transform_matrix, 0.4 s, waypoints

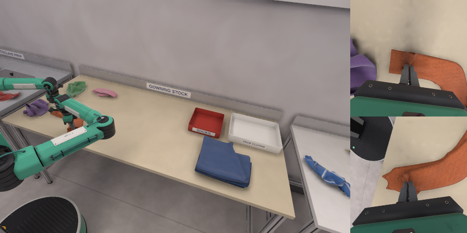R 500 18 41, 0 1 -100, 71 71 1, 3. L 578 268 41, 1 0 -100, 22 -98 0, 3. Base. Camera 12 -966 901, 70 35 -62, 49 -87 7
right matrix: -0.706 0.708 0.001 0.500 0.708 0.706 0.006 0.018 0.004 0.005 -1.000 0.041; gripper: 0.003
left matrix: 0.976 0.218 0.006 0.578 0.218 -0.976 -0.003 0.268 0.005 0.004 -1.000 0.041; gripper: 0.003
base: 0.000 0.000 0.000

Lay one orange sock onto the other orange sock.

right matrix: -0.707 0.708 0.000 0.494 0.708 0.706 0.007 0.021 0.005 0.005 -1.000 0.025; gripper: 0.000
left matrix: 0.976 0.218 0.003 0.572 0.218 -0.976 -0.003 0.271 0.002 0.004 -1.000 0.025; gripper: 0.000
